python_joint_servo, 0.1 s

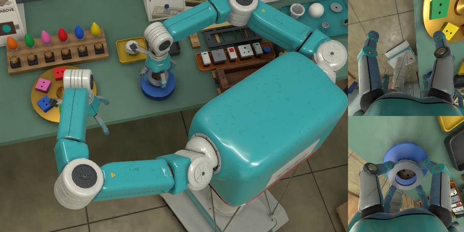R joints 103 6 -72 71 94 -91 -168, 399 118 84, 0 -1 -100, -27 -96 1, 66, tips 0 -39 122, 39 0 122, 0 40 122, -40 0 122. L joints -43 121 54 114 -65 82 48, 362 404 145, -1 0 -100, 98 22 -1, 126, tips 0 73 123, 73 0 123, 0 -73 123, -73 0 123. Torso joints 328. Base. Camera -216 578 1331, 33 -30 -90, -59 -80 5
right.servo_j([1.802, 0.097, -1.256, 1.245, 1.647, -1.594, -2.936])
right.gripper.move(0.066)
right.move_thumb(0.000, -0.039, 0.122)
right.move_index(0.039, 0.000, 0.122)
right.move_middle(0.000, 0.040, 0.122)
right.move_ring(-0.040, 0.000, 0.122)
left.servo_j([-0.745, 2.112, 0.939, 1.985, -1.129, 1.428, 0.830])
left.gripper.move(0.126)
left.move_thumb(0.000, 0.073, 0.123)
left.move_index(0.073, 0.000, 0.123)
left.move_middle(0.000, -0.073, 0.123)
left.move_ring(-0.073, 0.000, 0.123)
torso.move(0.328)
base.move(0.000, 0.000, 0.000)

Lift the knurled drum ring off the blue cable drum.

right.servo_j([1.806, 0.101, -1.250, 1.246, 1.651, -1.601, -2.934])
right.gripper.move(0.051)
right.move_thumb(0.000, -0.006, 0.109)
right.move_index(-0.006, 0.000, 0.099)
right.move_middle(0.000, -0.006, 0.100)
right.move_ring(0.006, 0.000, 0.099)
left.move_ring(-0.072, 0.000, 0.123)
